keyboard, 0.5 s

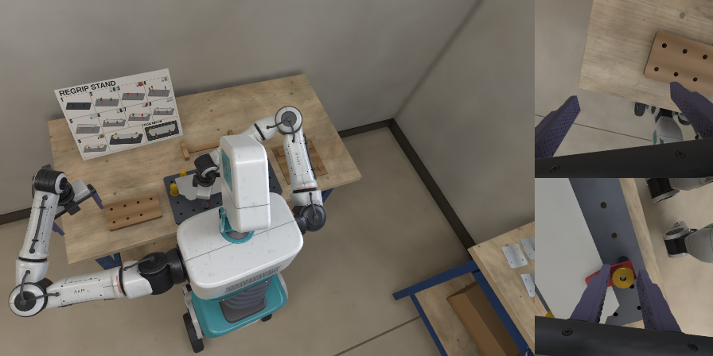R -50 1255 586, 0 100 0, -9 0 -100, 38. L -444 1160 446, 0 100 1, 71 0 70, 128. Base. Camera 1328, 13 87 48, 99 -15 0

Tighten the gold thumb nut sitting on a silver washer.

R> f1 w1 q58
